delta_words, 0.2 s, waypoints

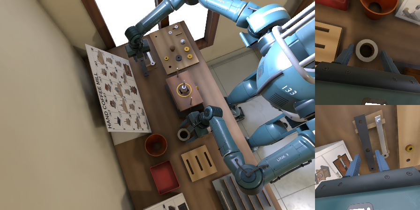R -190 1175 634, 0 100 0, 96 0 29, 40. L 24 1203 243, -54 81 -22, -37 0 93, 71. Base. Camera 1241, -8 95 31, 100 9 0

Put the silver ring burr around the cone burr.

R right 0 L right 1 down 9 near 1 tipaway 0 B500500500
